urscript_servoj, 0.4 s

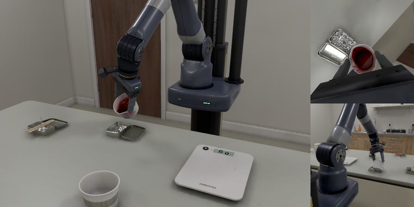R joints 9 41 88 -23 65 29, 456 -144 101, -25 -31 -92, -39 -84 39, 77. Torso joints 430. Camera 1274 379 453, -84 -41 -35, -43 90 -1
servoj([0.1643, 0.7088, 1.5408, -0.3954, 1.1322, 0.5003])
rq_move(76)
set_torso([0.430])

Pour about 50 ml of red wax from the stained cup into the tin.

servoj([0.1550, 0.7618, 1.4579, -0.3926, 1.2533, 0.4691])
rq_move(85)
